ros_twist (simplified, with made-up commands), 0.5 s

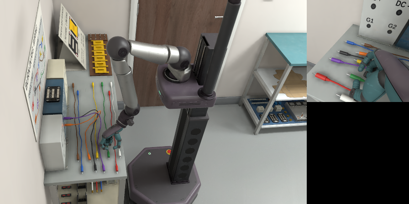R 408 242 36, 0 48 -88, 100 5 3, 10, tips 17 29 107, 17 65 108, 7 43 74, -10 40 66, -21 39 60. Base. Camera 494 1208 1295, -20 -70 -68, -98 17 11

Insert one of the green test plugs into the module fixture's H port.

twist: {linear: {x: -0.001, y: 0.001, z: -0.008}, angular: {x: 0.01, y: 0.01, z: -0.02}}
gripper: {position: 0.011}
thumb: {thumb_x: 0.000, thumb_y: 0.000, thumb_z: 0.000}
index: {index_x: 0.000, index_y: 0.000, index_z: 0.000}
middle: {middle_x: 0.000, middle_y: 0.000, middle_z: 0.000}
ring: {ring_x: 0.000, ring_y: 0.000, ring_z: 0.000}
little: {little_x: 0.000, little_y: 0.000, little_z: 0.000}
cmd_vel: {linear: {x: 0.000, y: 0.000}, angular: {z: 0.000}}
